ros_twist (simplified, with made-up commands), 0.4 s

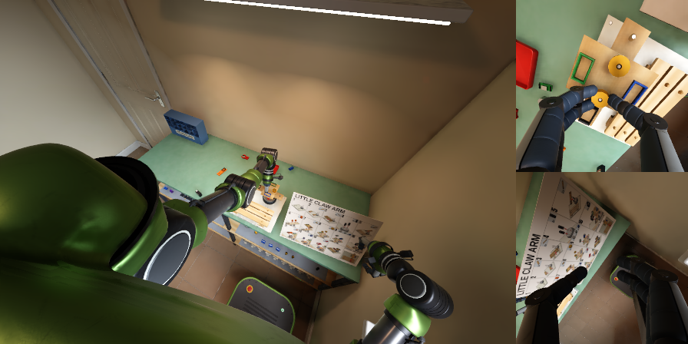R 400 -242 1151, 26 -1 -97, -75 -63 -19, 41, tips 0 -30 145, 12 28 147, -12 29 147. L 624 250 943, 10 3 -99, -93 -36 -10, 14, tips 0 16 144, 12 -15 146, -12 -17 146. Base. Camera 101 34 1824, 54 28 -79, 46 -89 0

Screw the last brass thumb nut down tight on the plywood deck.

right_twist: {linear: {x: 0.000, y: 0.000, z: 0.000}, angular: {x: 0.00, y: 0.00, z: 0.00}}
right_gripper: {position: 0.042}
right_thumb: {thumb_x: 0.000, thumb_y: 0.000, thumb_z: 0.000}
right_index: {index_x: 0.000, index_y: 0.000, index_z: 0.000}
right_middle: {middle_x: 0.000, middle_y: 0.000, middle_z: 0.000}
left_twist: {linear: {x: -0.001, y: 0.002, z: 0.001}, angular: {x: -0.01, y: -0.01, z: -0.95}}
left_gripper: {position: 0.000}
left_thumb: {thumb_x: 0.000, thumb_y: 0.000, thumb_z: 0.000}
left_index: {index_x: 0.000, index_y: 0.000, index_z: 0.000}
left_middle: {middle_x: 0.000, middle_y: 0.000, middle_z: 0.000}
cmd_vel: {linear: {x: 0.000, y: 0.000}, angular: {z: 0.000}}
